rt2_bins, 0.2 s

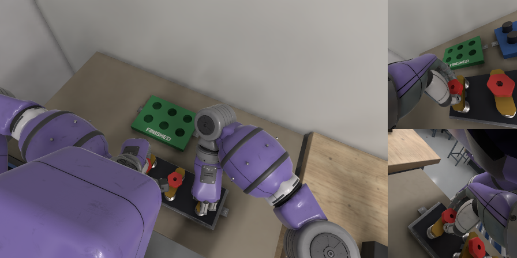R 423 -94 101, 0 0 -100, -95 -32 0, 33, tips 16 22 124, 24 71 126, 6 70 125, -10 43 56. L 423 95 99, 0 0 -100, -90 -44 0, 33, tips 15 -22 124, 25 -70 126, 6 -71 125, -10 -43 56. Camera 262 -84 709, 46 15 -87, 42 -91 7

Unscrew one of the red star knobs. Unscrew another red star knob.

0 128 128 128 128 129 139 166 128 114 132 128 136 130 128 135 130 128 128 128 128 128 128 127 129 138 168 126 141 131 130 119 130 128 120 130 128 129 128
